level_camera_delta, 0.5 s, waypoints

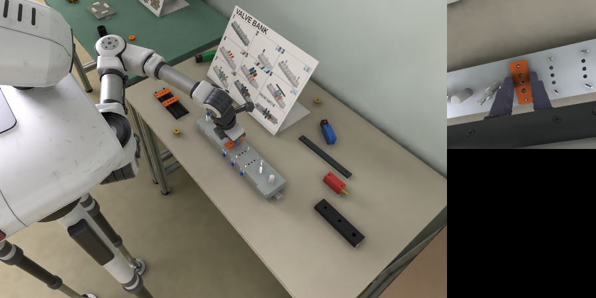R 35 875 686, 23 96 17, 61 0 -79, 25. Base. Camera 937, 0 80 60, 100 0 0

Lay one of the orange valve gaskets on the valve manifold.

R500508500501500499475 B499500500
